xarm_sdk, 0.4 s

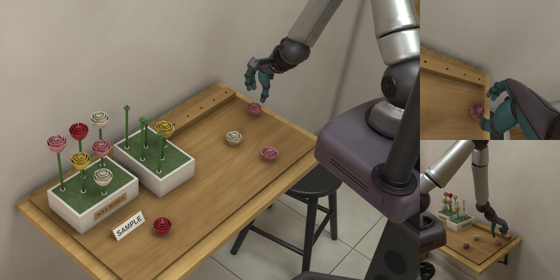R 508 -2 870, 0 0 -100, 98 -18 0, 47, tips 15 16 124, 23 78 125, 6 78 125, -10 40 66, -21 39 60. Base. Camera -476 985 1848, 58 -49 -65, -59 -80 7
arm.set_servo_cartesian([508.1, -2.1, 870.4, -179.9, 0.1, 79.9])
arm.set_gripper_position(418)
arm.move_thumb(14.6, 15.6, 124.4)
arm.move_index(23.5, 77.9, 125.3)
arm.move_middle(6.2, 77.8, 125.1)
arm.move_ring(-9.8, 40.4, 66.2)
arm.move_little(-21.0, 38.7, 59.8)
base.move(0.0, 0.0, 0.0)

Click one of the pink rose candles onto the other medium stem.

arm.set_servo_cartesian([508.2, -3.1, 867.6, -180.1, 0.2, 79.7])
arm.set_gripper_position(417)
arm.move_thumb(14.7, 15.7, 124.4)
arm.move_index(23.5, 77.9, 125.2)
arm.move_middle(6.2, 77.9, 125.1)
arm.move_ring(-9.8, 40.5, 66.3)
arm.move_little(-21.1, 39.2, 59.4)
